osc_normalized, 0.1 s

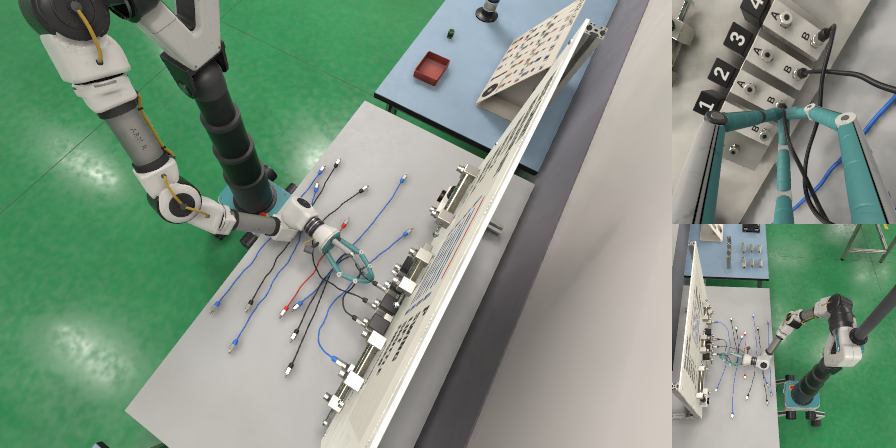R 652 -129 76, 99 -14 0, 0 0 -100, 0, tips 0 -7 198, 5 3 198, -3 1 200. Base. Camera 709 -396 1038, -22 33 -92, 81 59 2

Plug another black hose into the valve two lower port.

[0.000, 0.000, 0.000, 0.000, 0.000, 0.000, 1.00, 0.000, -0.033, 0.008, 0.037, 0.022, 0.016, -0.046, 0.029, 0.016, 0.000, 0.000, 0.000]
